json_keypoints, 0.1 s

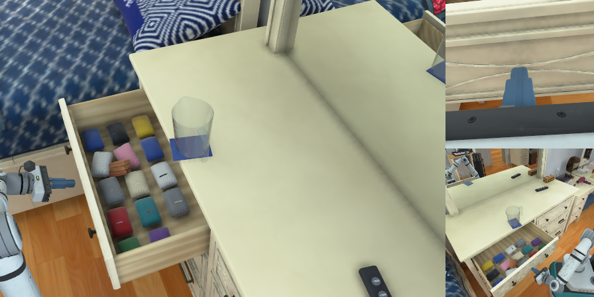R 496 204 116, 63 -65 -42, -71 -70 0, 0. Camera -161 -495 1310, 63 19 -75, 36 -93 6
{"arm": {"points": [419.5, 281.6, 167.1, 502.7, 211.1, 116.1, 488.5, 197.0, 116.1]}}

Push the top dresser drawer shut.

{"arm": {"points": [420.3, 280.2, 166.9, 503.6, 209.7, 115.9, 489.3, 195.7, 115.9]}}
